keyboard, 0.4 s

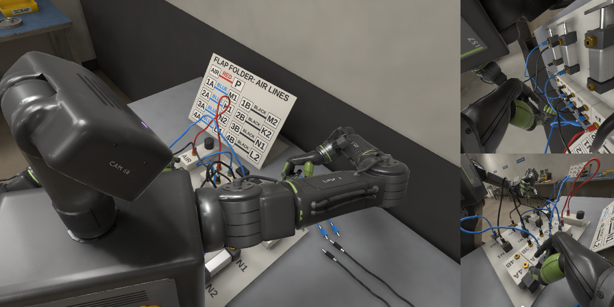R 224 701 552, -31 68 -67, -92 -3 40, 11, tips 15 28 124, 15 65 125, 6 44 74, -10 41 66, -21 39 59. L -117 637 574, 87 34 35, -37 -1 93, 11, tips 15 -28 124, 15 -66 125, 6 -43 74, -10 -40 66, -21 -39 60. Base. Camera 826, 4 71 70, 100 -6 0

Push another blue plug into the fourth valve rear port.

R> d38 f4 s18 q14 thumb -1 -4 1 index 0 3 1 little -1 0 1
